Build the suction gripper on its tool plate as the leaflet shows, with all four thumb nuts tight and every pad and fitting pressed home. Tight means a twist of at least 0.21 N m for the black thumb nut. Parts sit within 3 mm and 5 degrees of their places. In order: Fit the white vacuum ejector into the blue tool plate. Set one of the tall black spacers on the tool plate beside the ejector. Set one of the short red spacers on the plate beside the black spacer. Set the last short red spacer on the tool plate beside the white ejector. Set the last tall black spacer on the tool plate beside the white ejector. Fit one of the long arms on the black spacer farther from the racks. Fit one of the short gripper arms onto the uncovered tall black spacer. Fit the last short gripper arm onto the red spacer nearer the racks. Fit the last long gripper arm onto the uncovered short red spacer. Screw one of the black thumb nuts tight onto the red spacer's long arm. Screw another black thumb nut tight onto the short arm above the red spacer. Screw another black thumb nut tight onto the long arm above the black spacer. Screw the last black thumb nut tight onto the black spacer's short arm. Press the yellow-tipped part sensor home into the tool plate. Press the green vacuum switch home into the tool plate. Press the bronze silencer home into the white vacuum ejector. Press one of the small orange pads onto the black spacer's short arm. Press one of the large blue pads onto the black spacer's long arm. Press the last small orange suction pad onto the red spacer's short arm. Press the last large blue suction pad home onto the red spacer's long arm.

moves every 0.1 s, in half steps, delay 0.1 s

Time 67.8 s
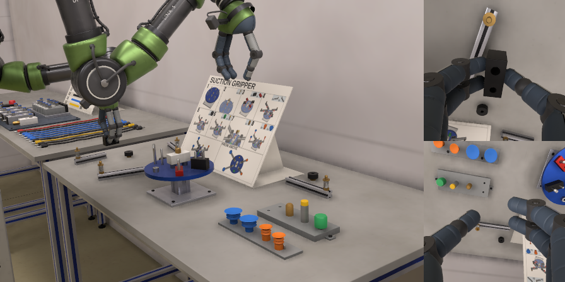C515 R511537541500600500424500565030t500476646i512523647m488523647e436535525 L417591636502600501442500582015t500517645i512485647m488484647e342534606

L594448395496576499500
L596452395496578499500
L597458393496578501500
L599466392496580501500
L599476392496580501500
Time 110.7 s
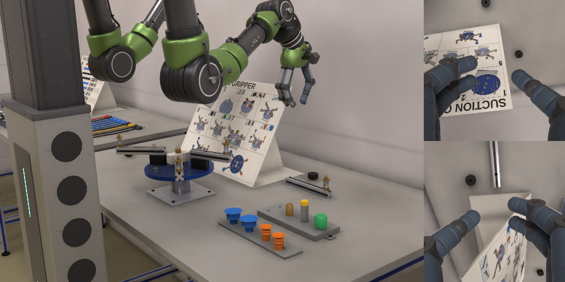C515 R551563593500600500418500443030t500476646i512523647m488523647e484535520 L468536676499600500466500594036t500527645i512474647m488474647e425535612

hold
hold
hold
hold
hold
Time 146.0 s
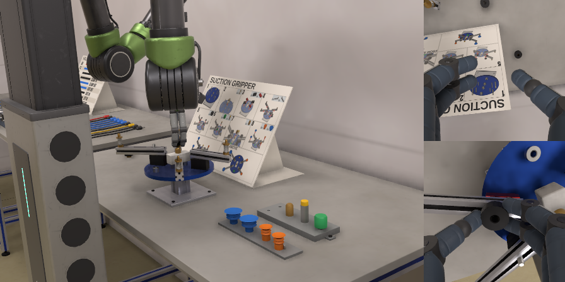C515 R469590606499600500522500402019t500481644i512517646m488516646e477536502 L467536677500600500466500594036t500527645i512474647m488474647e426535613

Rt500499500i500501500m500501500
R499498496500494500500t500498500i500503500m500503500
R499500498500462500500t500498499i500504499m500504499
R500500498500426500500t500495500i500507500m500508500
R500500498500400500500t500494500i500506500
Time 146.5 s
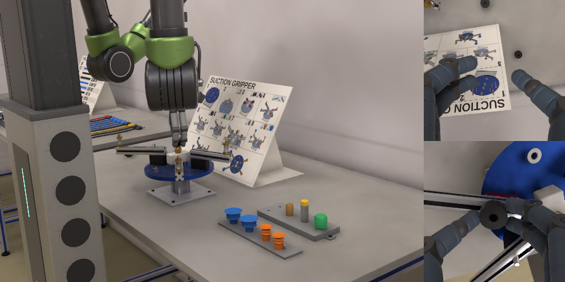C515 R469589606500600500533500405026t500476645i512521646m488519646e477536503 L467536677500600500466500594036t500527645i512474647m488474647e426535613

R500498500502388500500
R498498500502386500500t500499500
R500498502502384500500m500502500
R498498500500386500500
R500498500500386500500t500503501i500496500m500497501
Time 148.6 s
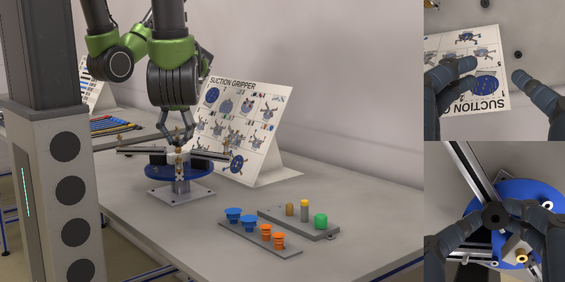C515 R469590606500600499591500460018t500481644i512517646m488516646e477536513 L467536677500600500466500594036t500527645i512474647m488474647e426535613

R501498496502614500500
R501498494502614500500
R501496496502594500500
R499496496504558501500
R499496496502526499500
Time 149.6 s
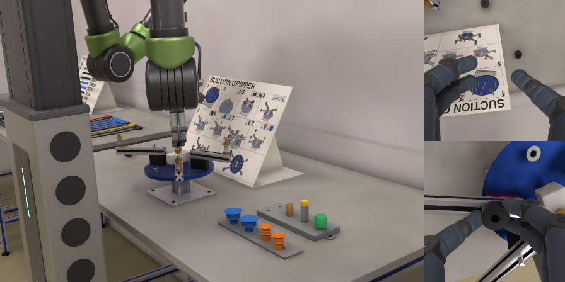C515 R469590606500600500521500402019t500481645i512517646m488516646e477536503 L467536677500600500466500594036t500527645i512474647m488474647e426535613

R499496496t500499500i500501500m500501500
R499498496500494500500t500498500i500502500m500502500
R499498496500462500500t500498500i500503500m500503500
R501500496500426500500t500497500i500504500m500504500
R500500498500400500500t500495500i500507500m500507500
R500500500502390500500t500494500m500506500
R498498500501386502500t500495500
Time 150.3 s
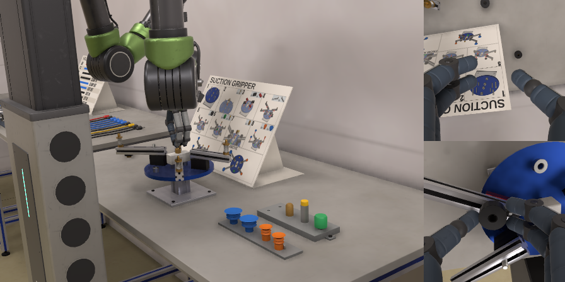C515 R469590606500600499553499415030t500475645i512522646m488521647e477536505 L467536677500600500466500594036t500527645i512474647m488474647e426535612

R500496500501384502500t500499500
R498498500500384502500t500501500m500501500
R500498500500386500500t500503500i500496500m500496500
R498498500500386500500t500504500m500495500
R498498500500392500500t500504500m500495500
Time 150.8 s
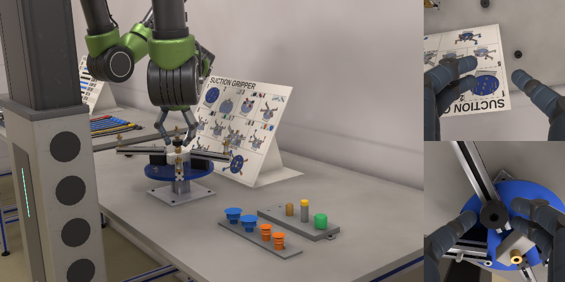C515 R469590606500600500599500484036t500472645i512525646m488525647e477536517 L467536677500600500466500594036t500527645i512474647m488474647e426535613

R499498498498424500500t500504500i500496500m500495500
R499498498498460500500t500504500i500496500m500495500
Rt500504500i500496500m500495500
Rt500504500i500496500m500500499
Rt500504500i500496500m500500499
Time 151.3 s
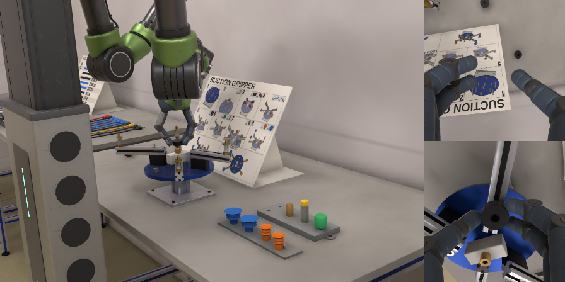C515 R469589606500600500594500535024t500478645i512519646m488519647e478535526 L467536677500600500466500594036t500527645i512474647m488474647e426535612

Rt500504499i500497499m500495498
R500500498t500511496i500491497m500487497
Rt500518492i500486494m500482494
Rm500484495
Ri500487495
hold
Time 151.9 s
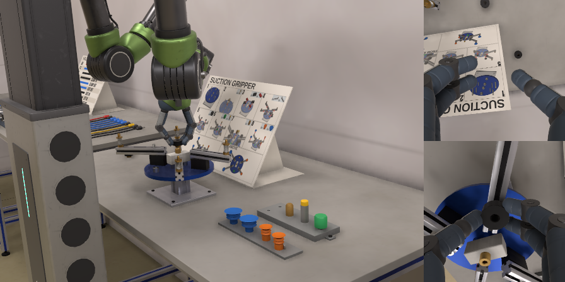C515 R469589606500600500594500535019t500481645i512517646m488517646e478535526 L467536677500600500466500594036t500527645i512474647m488474647e426535613

hold
R500498498500538500500
R500498498500576500500
R500498498502604500500t500519492i500486495m500484494
R500498498502612500500t500521491i500485494m500483493
R500498498502614500500t500524489i500483493m500481492
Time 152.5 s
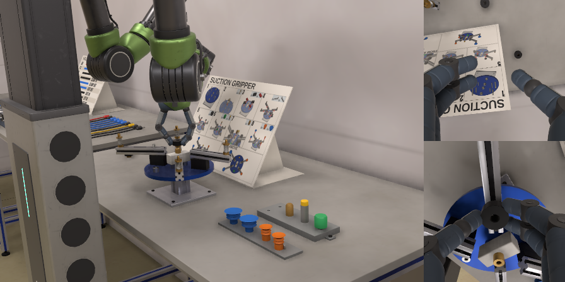C515 R469590606500600499600500501019t500480645i512516646m488516646e478536520 L467536677500600500466500594036t500527645i512474647m488474647e426535613

R500498498501616502500i500482493m500480492
R501498496502616500500t500525488
R501498496502616500500
R499498496502616500500
R499498496502608500500
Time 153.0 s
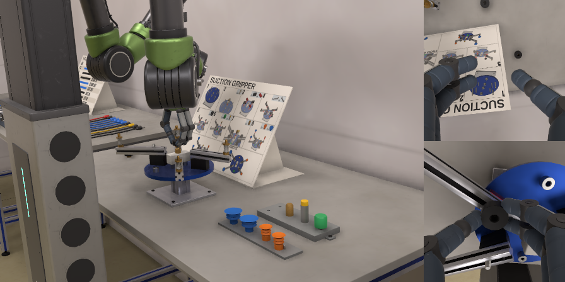C515 R469590606500600499566499425018t500481644i512516646m488516646e477536507 L467536677500600500466500594036t500527645i512474647m488474647e426535613

R499498498504576501500
R499498498504540499500
hold
Rt500519492i500487495m500485494
R499498498500502500500t500517493i500488495m500486495
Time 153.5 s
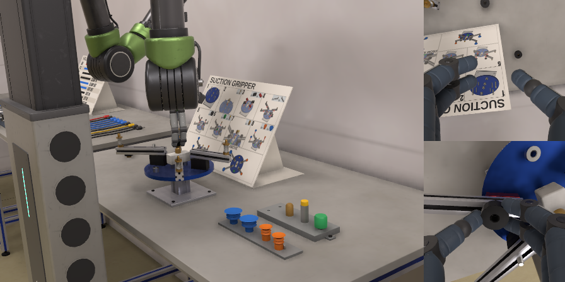C515 R469590606500600500522500402018t500481644i512516646m488516646e477536502 L467536677500600500466500594036t500527645i512474647m488474647e426535613

Rt500520492i500486495m500484494
Rt500522490i500484493m500482493
Rt500525489i500482493m500480492
R499496496t500513495i500491496m500490496
Rt500499500i500500501m500500501
Rt500498500i500502500m500502500
Rt500498500i500503500m500503500
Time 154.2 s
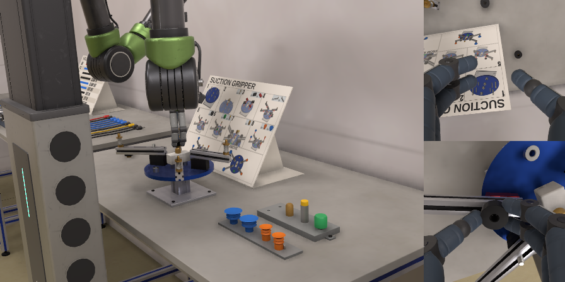C515 R469589606500600500521500402020t500480645i512516646m488517647e477536502 L467536677500600500466500594036t500527645i512474647m488474647e426535613

R500500498500480500500t500497500i500504500m500504500
R500500498500442500500t500495500i500507500m500508500
R500500498500410500500t500494500i500507500
R498498500502392500500i500505500
R498498500502388500500t500499500
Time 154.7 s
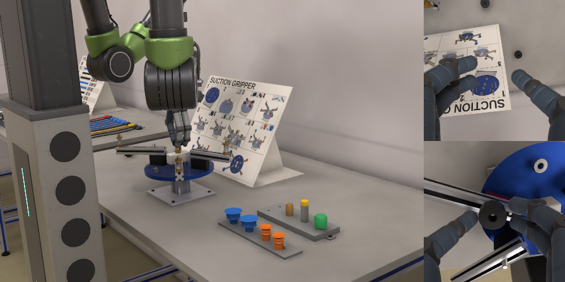C515 R469589606500600499553499415035t500472645i512524646m488525647e477536504 L467536677500600500466500594036t500527645i512474647m488474647e426535613

R500498500502386500500t500501500
R500498500500386500500
R500498500500384502500
R498498500500384502500t500504501i500496501m500494500
R498498500500386500500
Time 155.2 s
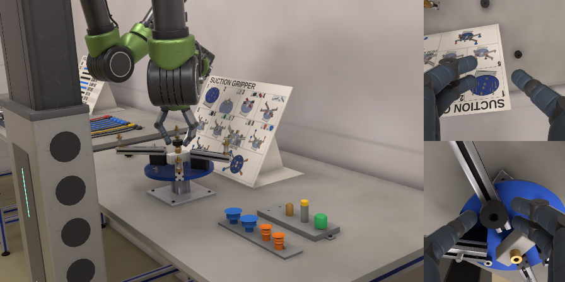C515 R469589606500600500599500484036t500473645i512525646m488526647e477536515 L467536677500600500466500594036t500527645i512474647m488474647e426535613

R498498500500406500500t500504500i500495500
R499498498498442500500t500505500i500494500m500494500
Rt500506500i500494500m500494500
Ri500494500m500494500
R500500498500500500500t500500499i500494500m500499500
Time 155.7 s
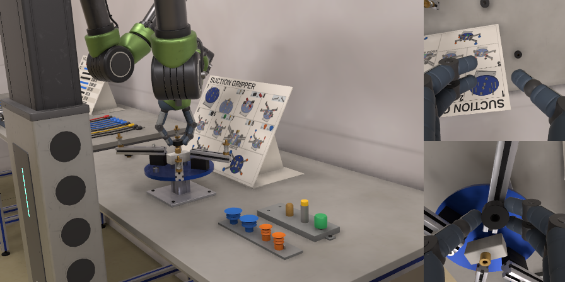C515 R469589606500600500594500535023t500479646i512518647m488519648e478535526 L467536677500600500466500594036t500527645i512474647m488474647e426535613

Rt500508497i500494497m500493497
R500500498500508500500t500521491i500484493m500482493
R499500498500538500500t500532484i500477489m500475489
R499500496500574500500t500526488i500482492m500480491
R501498496500600500500
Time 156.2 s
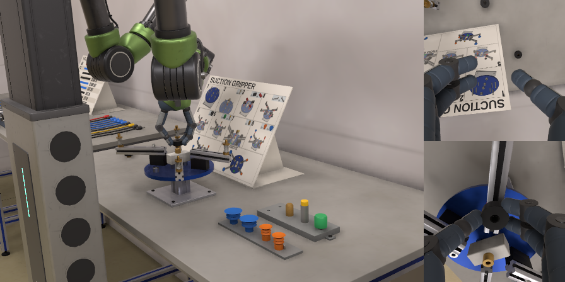C515 R469590606500600500597500523019t500481645i512515646m488517647e478535525 L467536677500600500466500594036t500527645i512474647m488474647e426535612

R501498496500612500500t500526488i500481492m500478491
R501498496502614500500t500529485i500479490m500476489
R501498496502616500500t500532483i500476489m500474488
R501498496502616500500t500533482i500475488m500472487
R499498496502616500500m500473487
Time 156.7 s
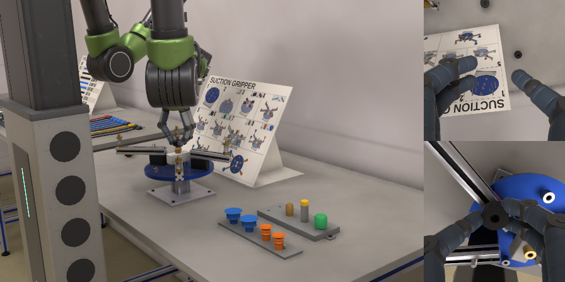C515 R469590606500600499583499445018t500481644i512515646m488517646e477536512 L467536677500600500466500594036t500527645i512474647m488474647e426535613

R499498496502616500500
R499498496502608500500
R499496496504578501500
hold
hold
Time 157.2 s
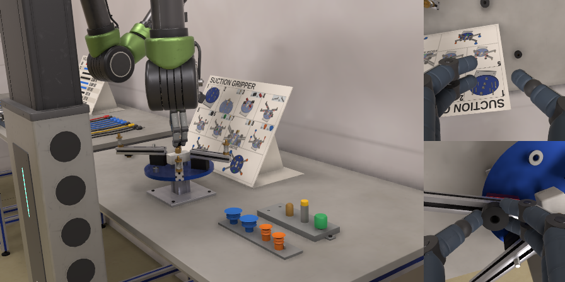C515 R469590606499600500525500403017t500481644i512514646m488517646e477536503 L467536677500600500466500594036t500527645i512474647m488474647e426535613

R499498498498492500500
R499498498498488500500
hold
hold
hold
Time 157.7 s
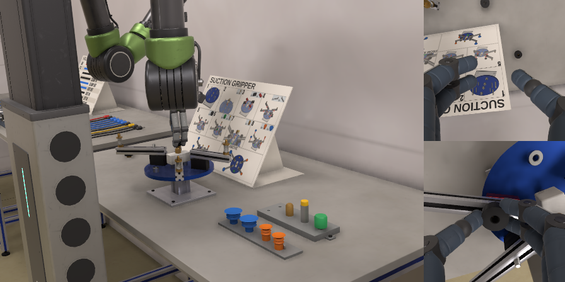C515 R469590606500600499528499404017t500481644i512514646m488516646e477536503 L467536677500600500466500594036t500527645i512474647m488474647e426535612

R497498495t500518493i500488496m500486495 L516518485500514500500
R497496497t500501500i500499500m500499500 L533542473500528500500
R495494497t500499500i500501500m500501500 L551576458500544500500
R497492497t500497500i500502500m500502500 L561600450500552498500
R497480495t500497499i500503499m500503499 L566616445500556498500
R503462495t500494500i500508500m500507500 L564620447500554498500
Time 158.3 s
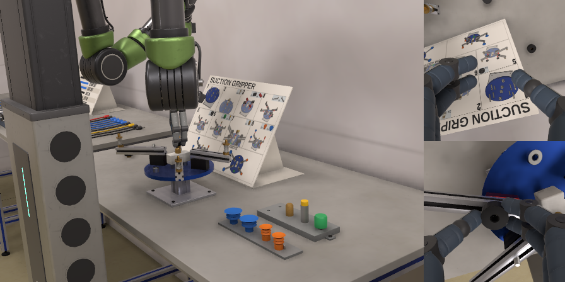C515 R469589606499600499528500404023t500478645i512517647m488519647e477536503 L475547672499600500487500599036t500527645i512474647m488474647e420536606

R521432482500504500500t500493500i500509499m500507500 L551606456500544498500
R542406469500508500500t500497501i500508500m500505500 L536586469500532498500
R565398449500514500500i500504500 L521554482500518498500
R581406435500516500500t500503501i500496501m500495500
R594418423500518500500t500505500i500496500m500495500
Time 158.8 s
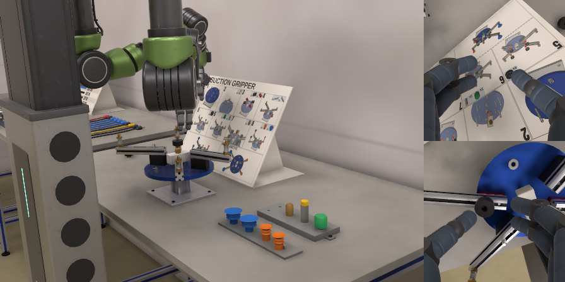C515 R475575602499600500524500403036t500472645i512526646m488526647e476536500 L485568664499600500517500599036t500527645i512474647m488474647e413536600

R601428419499520498500t500505500i500495500m500495500
R606436416499520498500t500502500i500499500m500499500
R608442416499522498500t500509497i500493498m500493498
R608448414499522498500t500502500i500498500m500499500
R611452413499522498500t500508498i500494499m500494499
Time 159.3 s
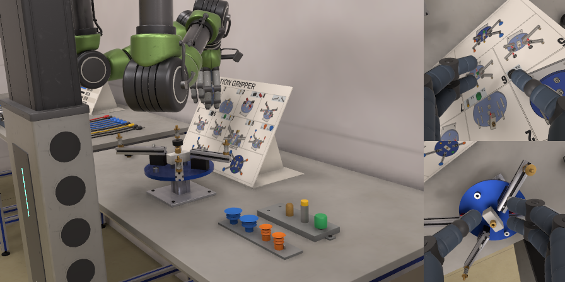C515 R497559585499600501509501400025t500478645i512521646m488520646e470534492 L485569663500600500518500598036t500527645i512474647m488474647e413536600

R611454411498522500500t500498501i500502501m500501501
R613456411498522500500i500501501m500502501
R613460411499522498500
R613462409499522498500m500502500
R613464409497522497500
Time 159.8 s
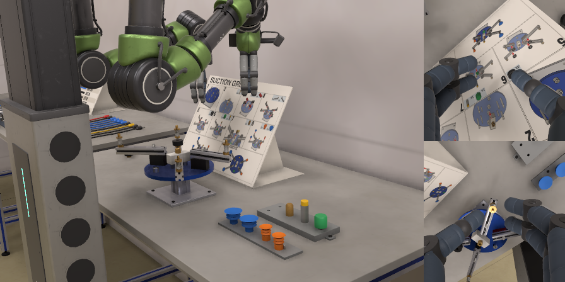C515 R521549567499600501493501400022t500480645i512519647m488519647e463534498 L485569663500600500518500598036t500527645i512474647m488474647e413536600

R615464410496522499500
R615466410498522500500
R616468408498522500500
R616470408498522500500
R613472411498522500500
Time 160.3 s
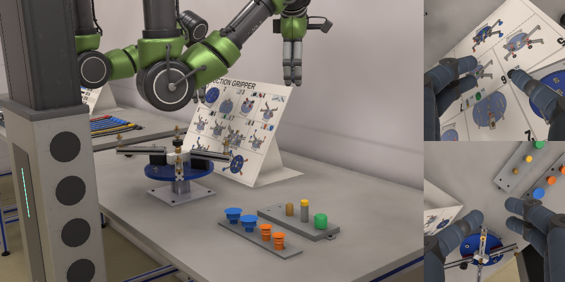C515 R545542548499600501477501403023t500480645i512520647m488520646e475536509 L485569663500600500518500598036t500527645i512474647m488474647e413536600

R596476422499518498500
R576480439499514498500
R544488463
R521494482498504500500
R503498495
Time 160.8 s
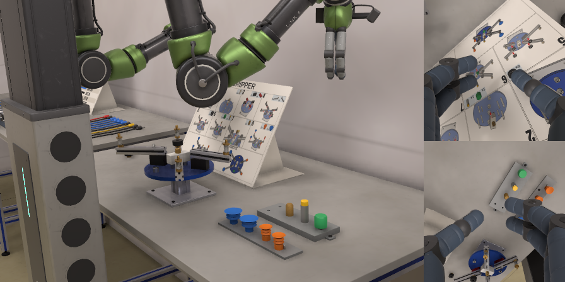C515 R565537533500600501465501406023t500480645i512520647m488520646e491535511 L485569663500600500518500598036t500527645i512474647m488474647e412536600

hold
hold
hold
hold
hold
R498498501
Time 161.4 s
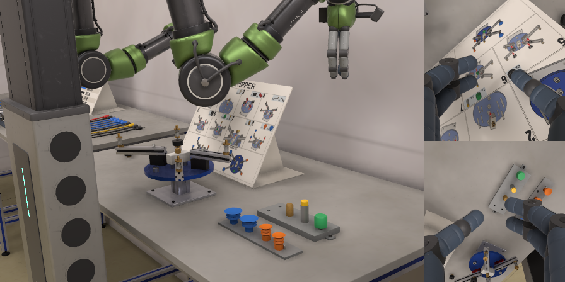C515 R565537532500600500465500406023t500480645i512520647m488520646e492535511 L485569663500600500518500598036t500527645i512474647m488474647e412536600

hold
hold
hold
hold
B495505496
B487513489
